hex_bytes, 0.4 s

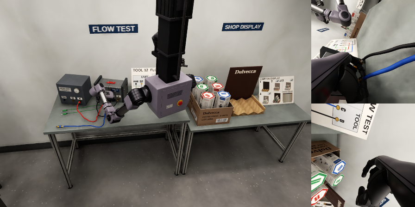R 301 819 1722, 92 35 16, -25 24 94, 13, tips 16 27 109, 23 66 110, 5 43 74, -11 40 66, -27 38 60. L -381 1154 1619, 4 89 46, -98 14 -17, 0, tips 15 -34 109, 21 -53 110, 5 -45 63, -12 -43 56, -28 -40 51. Base. Camera 1191, 2 59 81, 100 -3 0

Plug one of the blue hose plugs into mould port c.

800800800800800800DDB8008008008008008008008008008008008008008008007F28136FB7F47FC7E6D9B7E093986E81D6A78718008118877FE82887280A81D8627FD802802
